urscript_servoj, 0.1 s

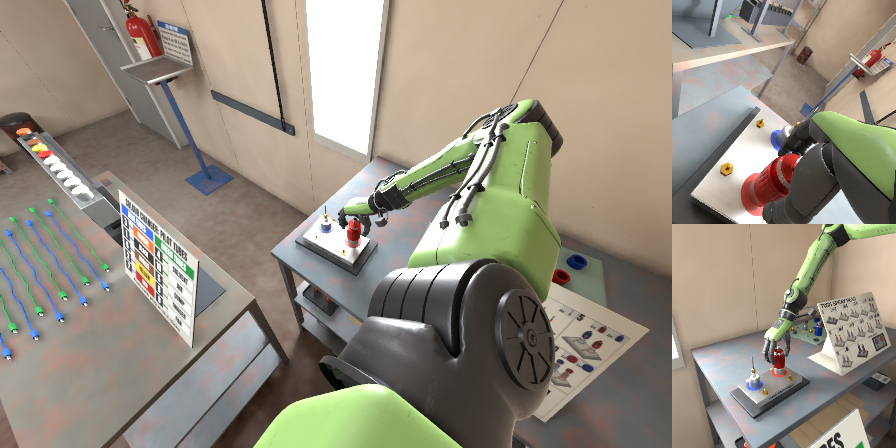R joints -53 92 91 3 88, 372 -509 941, 0 0 -100, 99 11 0, 56, tips 15 11 124, 24 82 126, 6 82 125, -10 40 66. Torso joints 835. Base. Head -52 50. Camera 97 -61 1586, 40 -51 -77, -79 -61 0
servoj([-0.9276, 1.6120, 1.5827, 0.0547, 1.5277])
rq_move(107)
set_thumb([0.015, 0.011, 0.124])
set_index([0.024, 0.082, 0.126])
set_middle([0.006, 0.082, 0.125])
set_ring([-0.010, 0.040, 0.066])
set_torso([0.835])
set_base([0.000, 0.000, 0.0000])
set_head([-0.9089, 0.8729])

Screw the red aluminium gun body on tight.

servoj([-0.9286, 1.6130, 1.5824, 0.0550, 1.5306])
rq_move(134)
set_thumb([0.015, 0.016, 0.124])
set_index([0.024, 0.077, 0.126])
set_middle([0.006, 0.077, 0.125])
set_base([0.000, 0.000, 0.0003])
